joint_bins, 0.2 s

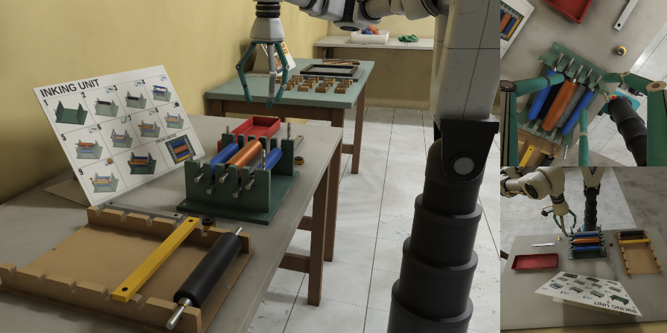R joints 71 60 -61 116 -96 104 56, 429 -234 207, 2 0 -100, -100 7 -2, 73, tips 0 -43 199, 37 21 199, -37 22 200. Torso joints 371. Camera 179 836 457, 24 -90 -37, -97 -26 0

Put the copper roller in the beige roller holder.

137 106 116 124 125 128 147 106 128 128 128 128 128 128 128 128 128 129
